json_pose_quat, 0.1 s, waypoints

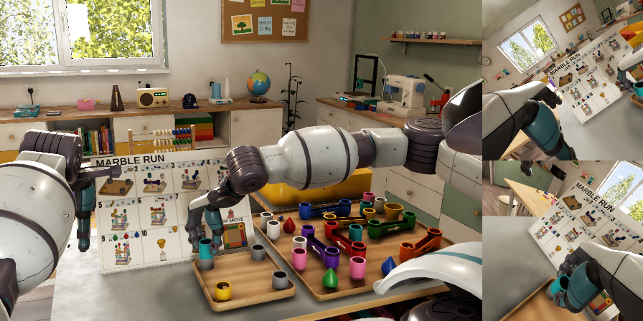R 808 165 80, 0 0 -100, 97 26 0, 30, tips 21 32 153, 34 83 155, 9 83 154. L 807 445 205, 20 -6 -98, -94 26 -21, 119, tips 22 14 152, 30 -130 154, 6 -130 154. Camera -97 578 604, 83 -47 -29, -49 -87 1
{"right": {"position": [0.808, 0.165, 0.080], "rotation": [0.001, -0.608, -0.794, -0.002], "gripper": 0.030, "thumb": [0.021, 0.032, 0.153], "index": [0.034, 0.083, 0.155], "middle": [0.009, 0.083, 0.154]}, "left": {"position": [0.807, 0.445, 0.205], "rotation": [0.062, -0.603, 0.791, -0.084], "gripper": 0.119, "thumb": [0.022, 0.014, 0.152], "index": [0.030, -0.130, 0.154], "middle": [0.006, -0.130, 0.154]}}

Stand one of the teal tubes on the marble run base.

{"right": {"position": [0.808, 0.166, 0.079], "rotation": [0.000, -0.607, -0.794, -0.003], "gripper": 0.032, "thumb": [0.022, 0.031, 0.153], "index": [0.034, 0.084, 0.155]}, "left": {"rotation": [0.060, -0.608, 0.787, -0.080]}}
